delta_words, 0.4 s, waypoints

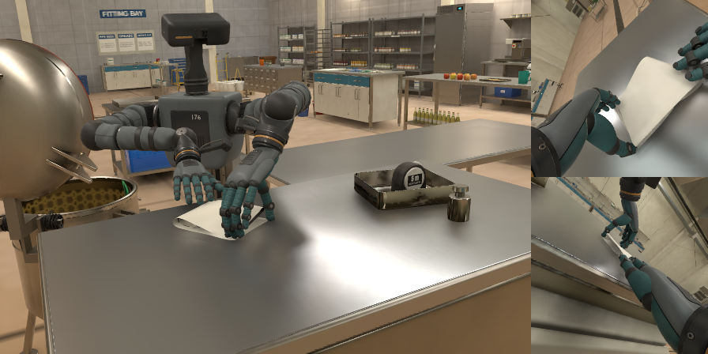R -157 371 1008, 10 91 -39, 22 -40 -89, 30, tips 55 104 74, 27 144 97, 4 153 102, -18 145 98, -40 123 86. L -41 324 823, 11 99 -9, 72 -1 70, 83, tips 15 2 124, 21 -97 125, 4 -96 125, -13 -96 122, -28 -96 106. Camera 1509, -1 28 96, 100 4 0

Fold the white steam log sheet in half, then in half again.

R right 5 down 8 near 4 tipaway 0 close 1t501500500i500500500m500500500r500500500l500500500 L down 5 tipaway 1 open 1t500500500i501499500m500500500r500500500l500500500
